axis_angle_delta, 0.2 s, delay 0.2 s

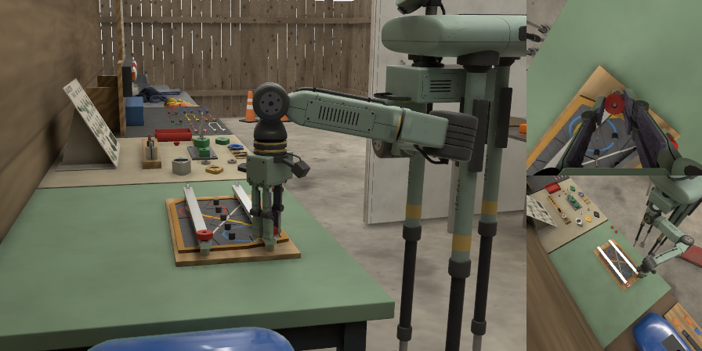R 628 324 61, 0 0 -100, 75 66 0, 29. Base. Camera 864 1446 428, -19 -96 -22, -98 19 0

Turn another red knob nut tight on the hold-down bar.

position: 0.0 0.0 -0.1; rotation: 0.00 0.00 -1.00 45.6; gripper: 1.7
base: 0.0 0.0 0.0
